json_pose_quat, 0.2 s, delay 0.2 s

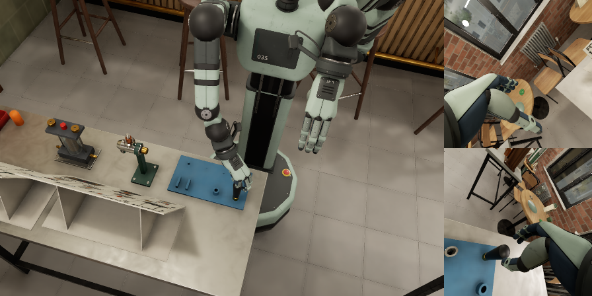R 471 -13 133, 0 0 -100, 55 84 0, 43, tips 13 11 104, 20 66 105, 5 67 105, -8 34 55. L 551 114 551, 0 0 -100, -100 0 0, 81, tips 13 10 103, 18 -89 104, 3 -89 105, -11 -90 102. Base. Camera 1042 43 1126, -56 -12 -82, -27 96 4
{"right": {"position": [0.471, -0.013, 0.133], "rotation": [0.002, -0.286, -0.958, 0.000], "gripper": 0.043, "thumb": [0.013, 0.011, 0.104], "index": [0.020, 0.066, 0.105], "middle": [0.005, 0.067, 0.105], "ring": [-0.008, 0.034, 0.055]}, "left": {"position": [0.551, 0.114, 0.551], "rotation": [0.001, 0.707, -0.707, -0.001], "gripper": 0.081, "thumb": [0.013, 0.010, 0.103], "index": [0.018, -0.089, 0.104], "middle": [0.003, -0.089, 0.105], "ring": [-0.011, -0.090, 0.102]}, "base": [0.000, 0.000, 0.000]}

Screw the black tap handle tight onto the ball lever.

{"right": {"position": [0.471, -0.016, 0.133], "index": [0.020, 0.067, 0.105], "middle": [0.006, 0.067, 0.106]}, "left": {"rotation": [0.001, 0.707, -0.707, -0.002]}}
